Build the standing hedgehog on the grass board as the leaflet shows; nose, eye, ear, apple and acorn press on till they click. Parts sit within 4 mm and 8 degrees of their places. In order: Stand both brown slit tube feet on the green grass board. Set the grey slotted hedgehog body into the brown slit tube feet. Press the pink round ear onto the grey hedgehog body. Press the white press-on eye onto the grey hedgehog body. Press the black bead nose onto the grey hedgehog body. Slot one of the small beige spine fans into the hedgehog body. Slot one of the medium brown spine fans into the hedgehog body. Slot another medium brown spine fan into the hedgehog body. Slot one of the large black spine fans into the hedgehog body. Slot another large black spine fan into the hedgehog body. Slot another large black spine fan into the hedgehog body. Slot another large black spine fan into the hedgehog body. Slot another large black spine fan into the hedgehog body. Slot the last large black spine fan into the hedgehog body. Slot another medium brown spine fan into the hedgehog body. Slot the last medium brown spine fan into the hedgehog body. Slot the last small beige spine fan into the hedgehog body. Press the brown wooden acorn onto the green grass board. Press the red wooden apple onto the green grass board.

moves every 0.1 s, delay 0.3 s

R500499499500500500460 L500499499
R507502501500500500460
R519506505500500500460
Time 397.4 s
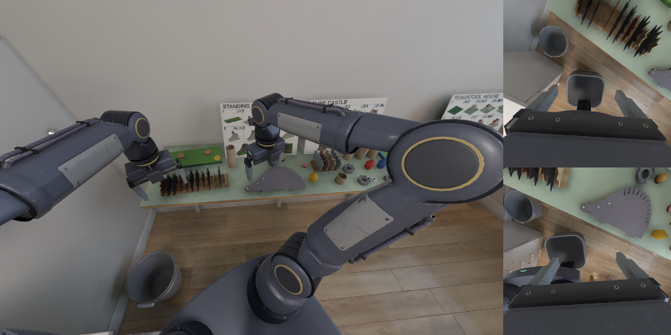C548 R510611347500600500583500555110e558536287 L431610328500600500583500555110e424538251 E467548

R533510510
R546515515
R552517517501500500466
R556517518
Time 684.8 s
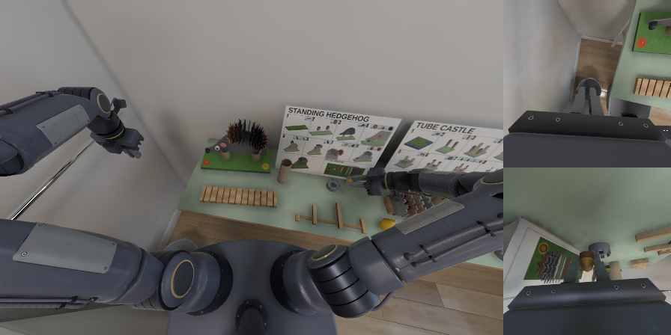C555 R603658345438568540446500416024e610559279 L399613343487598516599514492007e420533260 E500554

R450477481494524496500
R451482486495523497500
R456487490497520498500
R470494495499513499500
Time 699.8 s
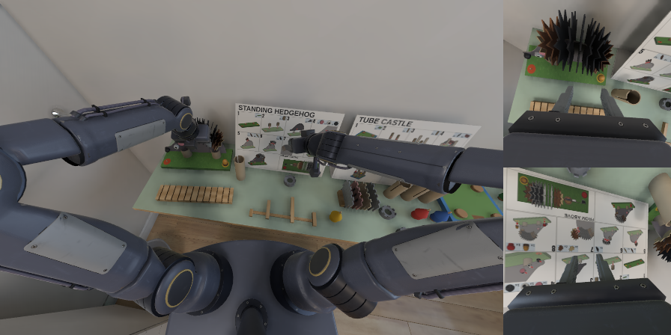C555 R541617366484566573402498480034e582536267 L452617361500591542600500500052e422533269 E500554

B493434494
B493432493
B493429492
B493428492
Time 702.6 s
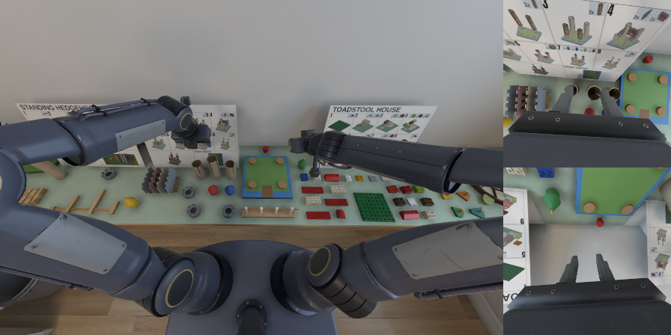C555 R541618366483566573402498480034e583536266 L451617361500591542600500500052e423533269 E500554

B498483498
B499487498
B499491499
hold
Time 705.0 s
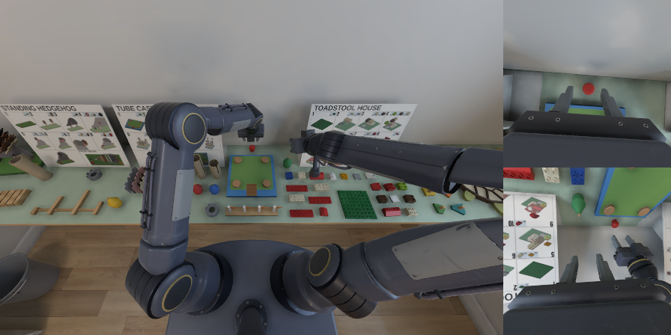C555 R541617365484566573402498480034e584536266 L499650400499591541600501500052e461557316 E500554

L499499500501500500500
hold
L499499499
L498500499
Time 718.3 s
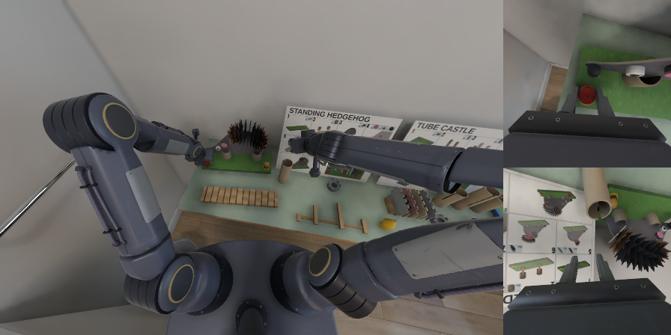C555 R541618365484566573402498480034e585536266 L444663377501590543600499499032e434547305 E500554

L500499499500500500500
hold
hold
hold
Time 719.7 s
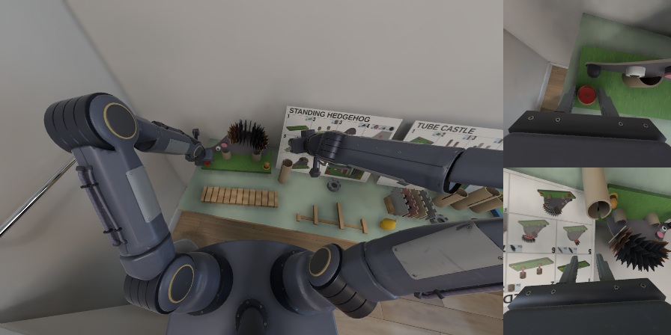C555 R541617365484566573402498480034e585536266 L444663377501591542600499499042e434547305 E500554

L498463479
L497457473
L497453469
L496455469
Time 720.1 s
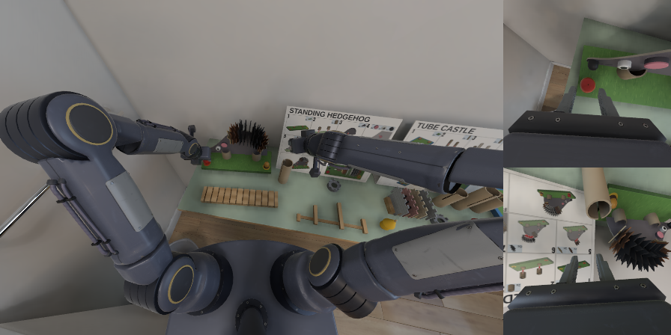C555 R541617365483566573402498480034e585536266 L444652371501590543600499499042e431541297 E500554

L496460473
L498470479
L499482487
L499492494
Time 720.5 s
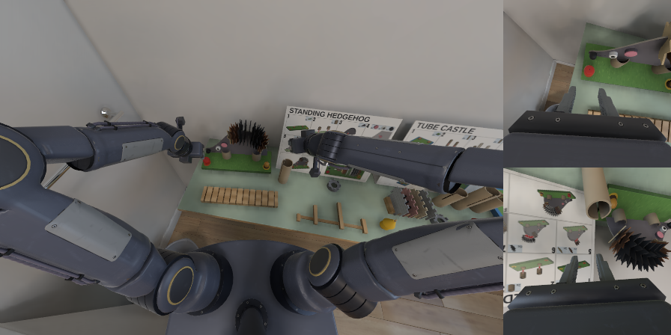C555 R541617366483566573402498480034e585536266 L442632358501590543600499499042e425534274 E500554

L500497498
hold
hold
hold
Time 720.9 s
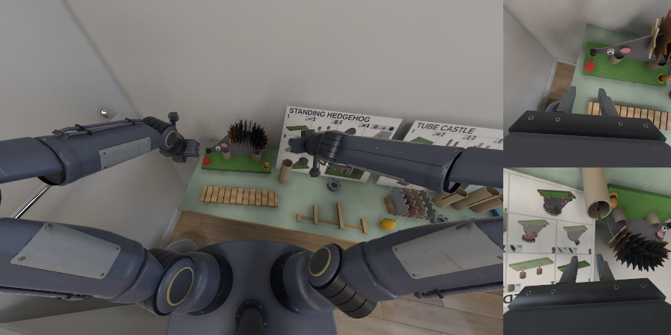C555 R541617366484566573402498480034e585536266 L441625354501590543600499499042e422533264 E500554

hold
hold
hold
hold
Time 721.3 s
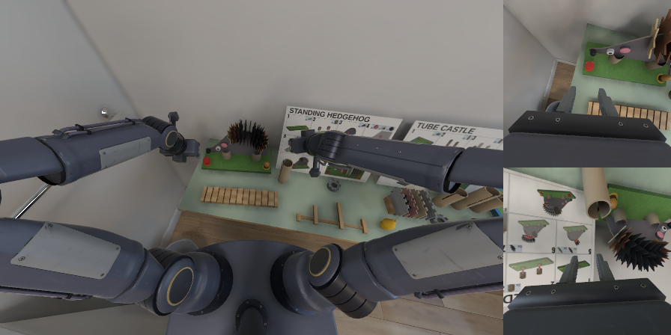C555 R541617366484566573402498480034e585536266 L442625354501591542600499499042e422533264 E500554

hold
hold
hold
hold
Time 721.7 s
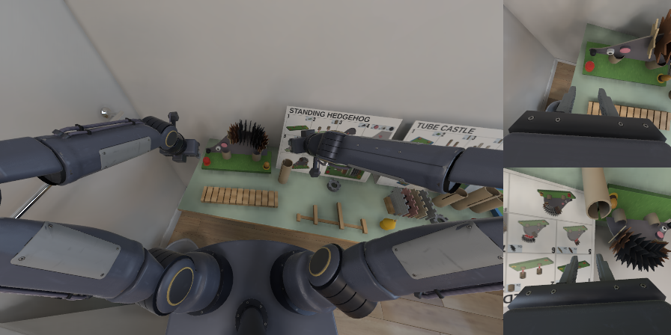C555 R541617366484566573402498480034e585536266 L442625354501591542600499499042e422533264 E500554

done
